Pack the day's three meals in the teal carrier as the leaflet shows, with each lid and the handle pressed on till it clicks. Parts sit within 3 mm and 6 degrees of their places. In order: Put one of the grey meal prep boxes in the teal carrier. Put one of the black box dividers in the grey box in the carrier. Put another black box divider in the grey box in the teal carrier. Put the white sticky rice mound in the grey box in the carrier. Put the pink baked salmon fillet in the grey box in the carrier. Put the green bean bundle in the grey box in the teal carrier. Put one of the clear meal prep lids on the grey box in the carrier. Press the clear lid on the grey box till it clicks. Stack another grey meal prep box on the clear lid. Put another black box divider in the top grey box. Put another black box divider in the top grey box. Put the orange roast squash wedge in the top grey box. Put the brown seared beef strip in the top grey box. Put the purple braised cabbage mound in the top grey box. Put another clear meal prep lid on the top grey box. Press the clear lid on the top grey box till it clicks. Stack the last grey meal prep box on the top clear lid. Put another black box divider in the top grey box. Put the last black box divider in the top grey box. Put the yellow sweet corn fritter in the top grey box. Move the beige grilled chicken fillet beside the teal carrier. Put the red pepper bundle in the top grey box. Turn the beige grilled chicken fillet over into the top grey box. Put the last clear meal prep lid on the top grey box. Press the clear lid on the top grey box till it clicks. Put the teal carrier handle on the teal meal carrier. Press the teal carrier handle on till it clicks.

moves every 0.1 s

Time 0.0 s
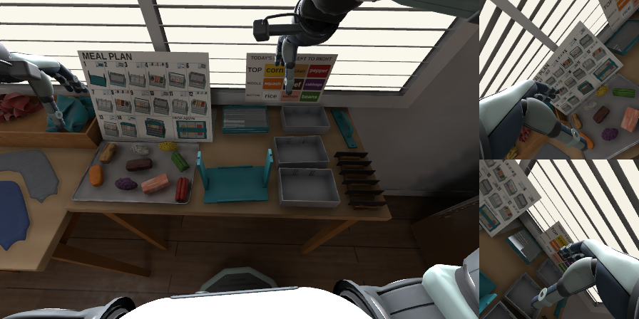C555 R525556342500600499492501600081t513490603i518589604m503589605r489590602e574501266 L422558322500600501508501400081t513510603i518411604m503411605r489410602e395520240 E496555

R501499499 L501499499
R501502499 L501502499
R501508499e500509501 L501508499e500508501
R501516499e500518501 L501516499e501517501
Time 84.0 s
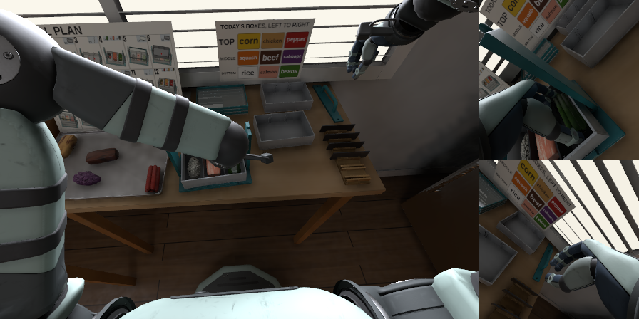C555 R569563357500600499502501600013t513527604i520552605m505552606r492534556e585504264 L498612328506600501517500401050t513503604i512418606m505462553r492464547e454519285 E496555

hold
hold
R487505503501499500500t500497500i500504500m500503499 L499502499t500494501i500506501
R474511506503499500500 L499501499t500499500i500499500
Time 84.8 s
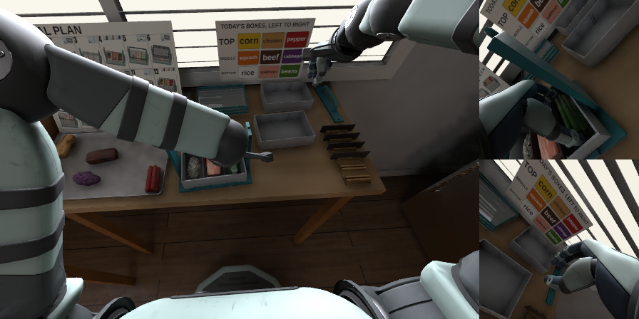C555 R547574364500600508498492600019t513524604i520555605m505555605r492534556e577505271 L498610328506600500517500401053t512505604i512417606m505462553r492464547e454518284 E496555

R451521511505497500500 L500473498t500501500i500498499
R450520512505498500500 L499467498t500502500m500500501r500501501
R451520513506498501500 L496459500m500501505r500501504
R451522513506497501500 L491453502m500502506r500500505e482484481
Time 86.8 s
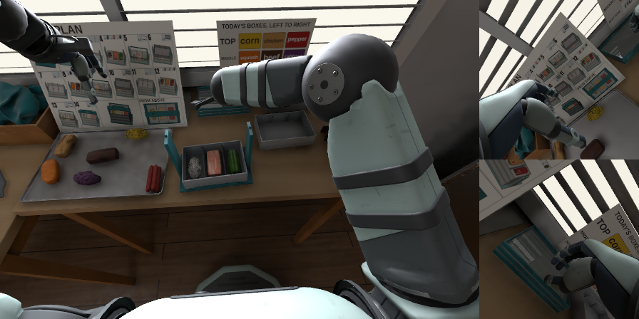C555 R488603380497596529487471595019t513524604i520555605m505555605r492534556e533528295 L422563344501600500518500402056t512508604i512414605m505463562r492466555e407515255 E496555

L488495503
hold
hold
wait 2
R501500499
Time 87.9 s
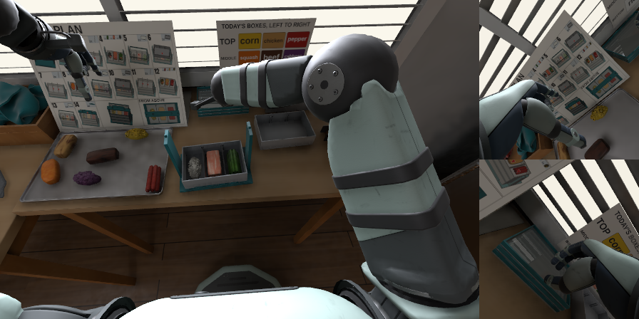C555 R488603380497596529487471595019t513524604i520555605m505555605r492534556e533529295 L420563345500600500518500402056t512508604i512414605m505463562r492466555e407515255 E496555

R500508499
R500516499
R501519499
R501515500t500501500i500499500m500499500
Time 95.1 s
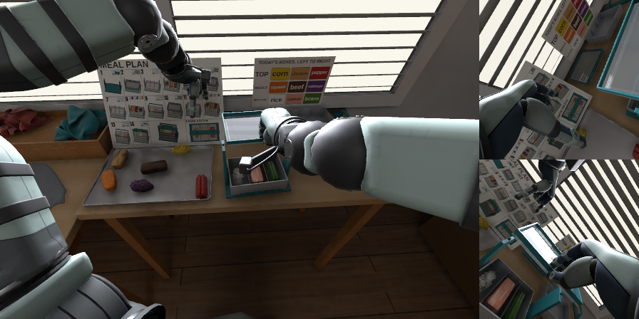C546 R517570334493590542485457589000t512532604i519543605m505544604r491536547e565505244 L476566366500600500476500403056t512508604i512414605m505463562r492466555e427518291 E521546

hold
hold
R502509497
R503518497t501512496m500492495
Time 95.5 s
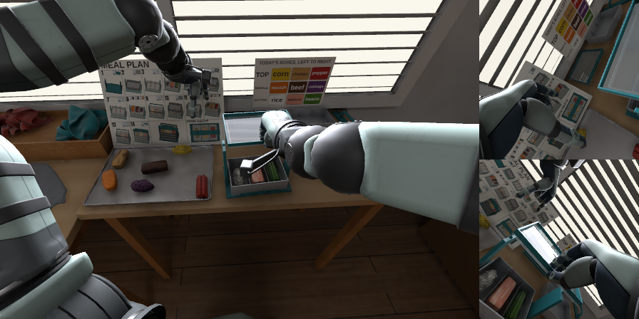C546 R518573334493590542485457589000t512532604i519543605m505544604r491536547e565505244 L476566366500600500476500403056t512508604i512414605m505463562r492466555e427518291 E521546

R503521497
R502517498
R501510498
hold
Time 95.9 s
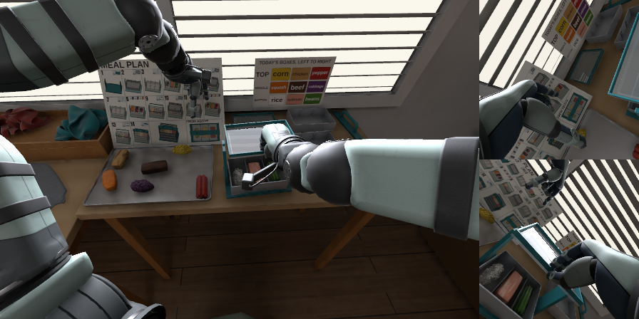C546 R518579334493590542485457589000t512531604i519543605m506543604r491536547e565507247 L476566366500600500476500403056t512508604i512414605m505463562r492466555e427518290 E521546

R500499498
hold
hold
hold
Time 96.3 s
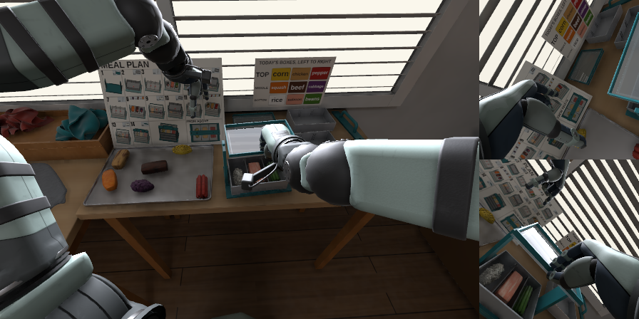C546 R518579334493590542485457589000t512531604i519543605m506543604r491536547e565507247 L476566366500600500476500403056t512508604i512414605m505463562r492466555e427518291 E521546

hold
hold
hold
R499509499502500500500
R498521499503500500500
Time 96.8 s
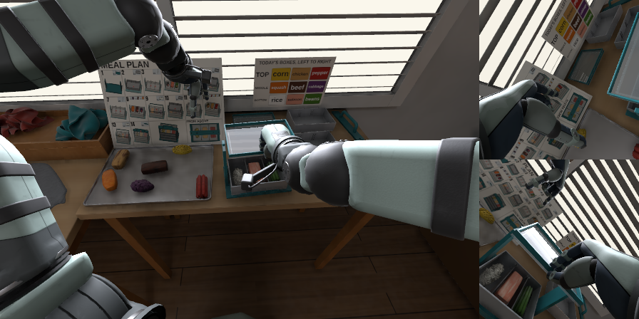C546 R518580334493590543486456589000t512531604i519543605m506543604r491536547e564507248 L476566366500600500476500403056t512508604i512414605m505463562r492466555e427518291 E521546

R499537500
R500548500
R501547499504500499500
R501537498508501499500
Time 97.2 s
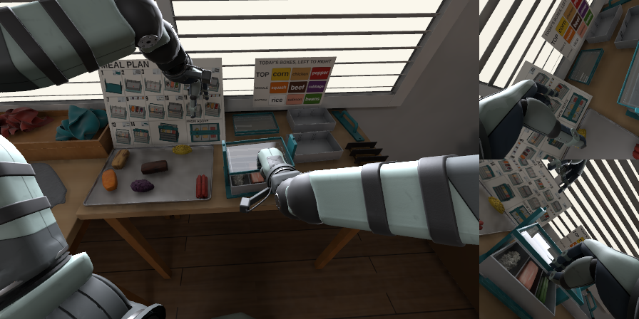C546 R517598334493589546485454587000t512531604i519543605m506543604r491536547e559514259 L476566366500600500476500403056t512508604i512414605m505463562r492466555e427518290 E521546

R501524498509501499500e488520522
R500513498508500499500e495517517
R501504498505500499500e498509510
Re499503504
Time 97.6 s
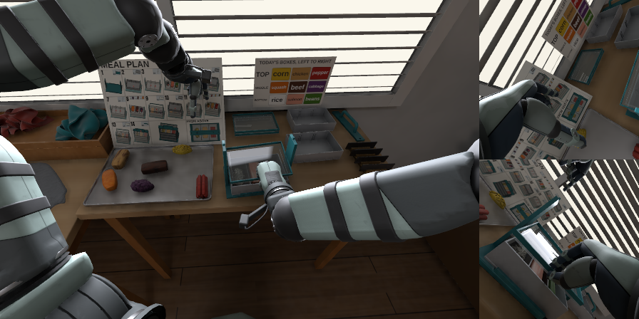C546 R518605334495583555485445582000t512531604i519543605m506543604r491536547e555521266 L476566366500600500476500403056t512508604i512414605m505463562r492466555e427518290 E521546

hold
hold
R500501498499500499500
R500504498497500499500
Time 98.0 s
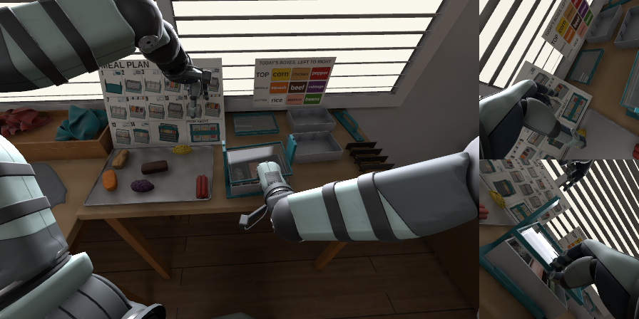C546 R518606334496584555485445582000t512531604i519543605m506543604r491536547e555521266 L476567366500600500476500403056t512508604i512414605m505463562r492466555e427518291 E521546

R500506498497500500500i499494497m499492495
R500506499
R499504498
R497501498
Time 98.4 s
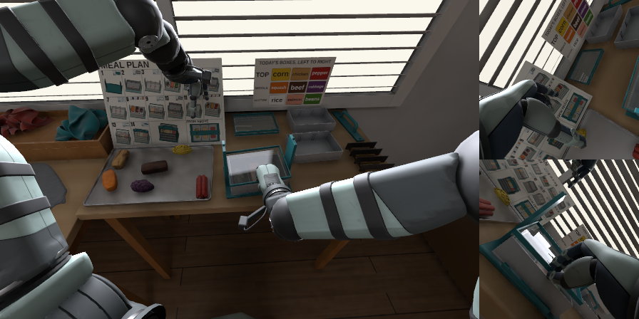C546 R517609334496585552485448584000t512531604i520543605m506543604r491536547e554522267 L476567366500600500476500403056t512508604i512414605m505463562r492466555e427518290 E521546

R498501498500500502500
R500501499500500504500
R502501497500499504500
R502500495
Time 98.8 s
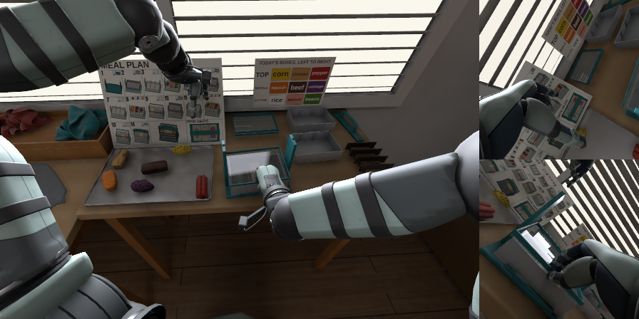C546 R517609334492585552487448584000t512531604i520543605m506543604r491536547e556523268 L476567366500600500476500403056t512508604i512414605m505463562r492466555e427518291 E521546

R501500495
R500499497499500500500
R500498499495500499500
R501498500491501499500
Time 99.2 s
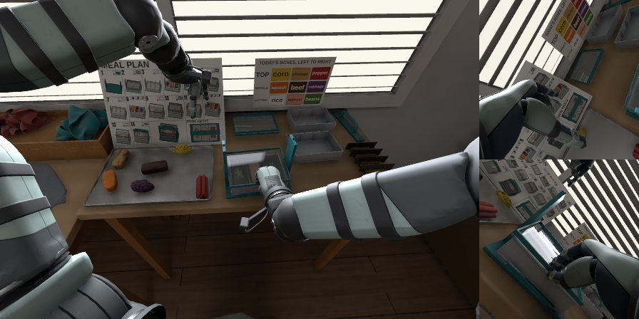C546 R517609333492587549486451586000t512531604i520543605m506543604r491536547e557522267 L476567366500600500476500403056t512508604i512414605m505463562r492466555e427518290 E521546

R500497501490501498500
R500497501490500498500
R500498500493499499500
hold
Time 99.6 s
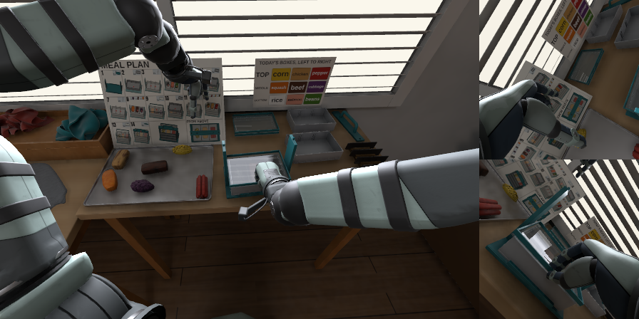C546 R517609333495593536485463592000t512531604i520543605m506543604r491536547e559520265 L476566366500600500476500403056t512508604i512414605m505463562r492466555e427518291 E521546

Rt502512496
hold
hold
R502499499
R503500499
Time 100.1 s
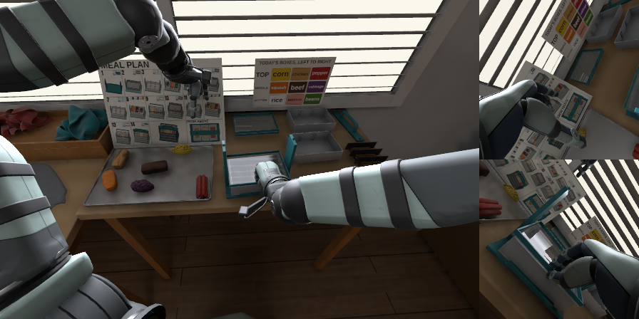C546 R517609334495593536485463592000t513531604i520543605m506543604r491536547e560520265 L476567366500600500476500403056t512508604i512414605m505463562r492466555e427518290 E521546

hold
Rt501509497i499496498m499494496
R501499499500501500500t500503499i500498499m499498499
Rt500499500i500501500m500501500
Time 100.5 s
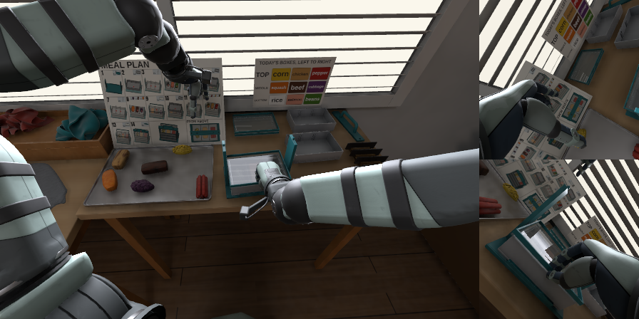C546 R518609334495593536485464592000t513531604i520543605m506544604r491536547e560520265 L476567366500600500476500403056t512508604i512414605m505463562r492466555e427518291 E521546

hold
Rt500499500i499501500m500501500
Rt500499500i500501500
Rt500497500i500503500m500503500
Rt500496500i500504500m500504500
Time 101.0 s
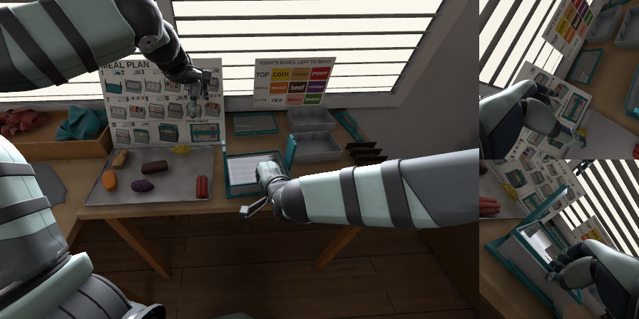C546 R518609334495593536486464592006t513528605i520546605m506546604r491536547e560520265 L476567366500600500476500403056t512508604i512414605m505463562r492466555e427518291 E521546

hold
Rt500499500i500504500m500503500r500499504
R500498498t500501500i500503500m500503501r501498505
R500490498i500503500m499502501r501498506
